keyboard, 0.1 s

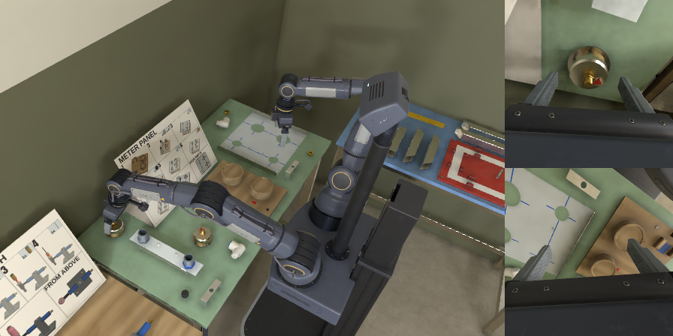R 216 1075 1280, 0 100 0, 10 0 -100, 110. L -358 1238 938, -22 97 7, -31 0 -95, 88. Base. Camera 1296, 7 70 71, 99 -10 0

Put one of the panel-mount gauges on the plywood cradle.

L> a2 f9
